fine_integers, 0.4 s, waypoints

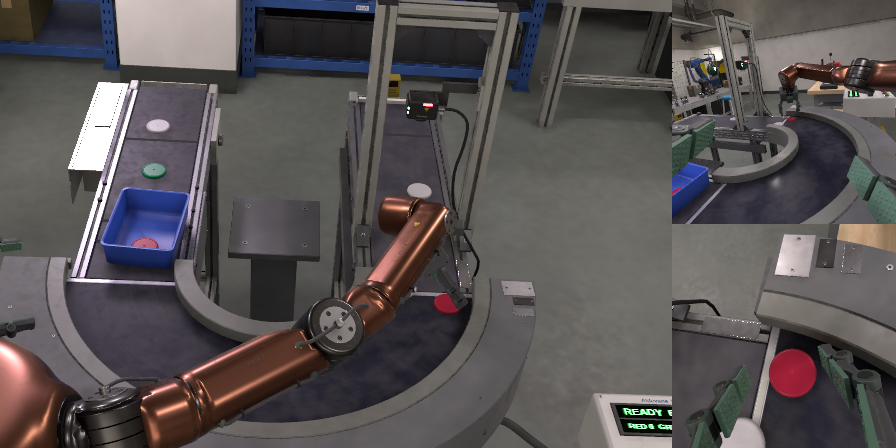R 682 -817 901, 22 -48 -85, -91 -40 0, 80. L 409 -47 1121, 35 -93 -7, -88 -31 -36, 138. Camera -759 -461 2205, 78 -6 -62, -2 -100 7
68245,-81742,90136,23168,-15091,6639,7958,40877,-4693,112094,13832,-13950,16710,13800

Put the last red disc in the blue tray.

67886,-81979,87503,23189,-15079,6623,7161,40878,-4686,112096,13828,-13945,16714,13800
